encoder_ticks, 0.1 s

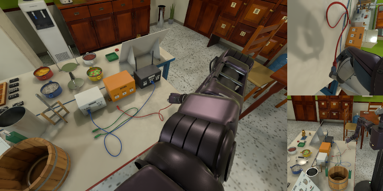R joints -25 89 -55 87 105 40 -66, 242 -569 46, 30 -65 -70, 84 53 -14, 3, tips 15 27 90, 15 48 92, 6 38 53, -8 35 48, -18 35 42. Torso joints 751. Base. Head -52 51. Camera 96 -64 687, 39 -50 -78, -79 -61 0
1761,3064,1418,3037,3240,2507,1293,3,15,27,90,15,48,92,6,38,53,-8,35,48,-18,35,42,751,0,0,2048,1453,2626

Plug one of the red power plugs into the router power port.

1739,3080,1395,2940,3071,2486,1410,0,16,36,87,17,40,88,6,38,53,-9,36,47,-18,34,43,751,0,0,2048,1454,2626
